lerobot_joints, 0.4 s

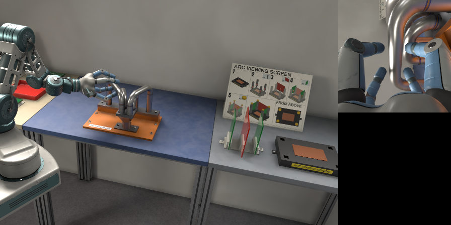R joints -81 59 30 135 68 -38 -71, 585 82 1059, 89 -43 -12, 23 67 -71, 63, tips 0 -41 157, 41 0 157, 0 42 157, -40 0 157. Torso joints 592. Base. Camera -329 -876 1695, 71 49 -50, 61 -79 9
{"j1.pos": -80.8, "j2.pos": 59.0, "j3.pos": 29.9, "j4.pos": 135.2, "j5.pos": 68.5, "j6.pos": -38.0, "j7.pos": -70.6, "grip.pos": 40, "thumb_x.pos": 0.0, "thumb_y.pos": -40.7, "thumb_z.pos": 157.3, "index_x.pos": 40.9, "index_y.pos": 0.0, "index_z.pos": 157.4, "middle_x.pos": 0.0, "middle_y.pos": 41.6, "middle_z.pos": 157.1, "ring_x.pos": -40.2, "ring_y.pos": 0.0, "ring_z.pos": 157.0, "t1.pos": 591.9, "forward.pos": 0.0, "left.pos": 0.0, "turn_left.pos": 0.0}

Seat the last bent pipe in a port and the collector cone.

{"j1.pos": -81.9, "j2.pos": 59.6, "j3.pos": 29.9, "j4.pos": 135.8, "j5.pos": 69.2, "j6.pos": -37.7, "j7.pos": -69.6, "grip.pos": 38, "thumb_x.pos": 0.0, "thumb_y.pos": -39.7, "thumb_z.pos": 157.3, "index_x.pos": 39.9, "index_y.pos": 0.0, "index_z.pos": 157.4, "middle_x.pos": 0.0, "middle_y.pos": 40.1, "middle_z.pos": 157.1, "ring_x.pos": -39.7, "ring_y.pos": 0.0, "ring_z.pos": 157.3, "t1.pos": 592.0, "forward.pos": -0.2, "left.pos": 0.0, "turn_left.pos": 0.0}
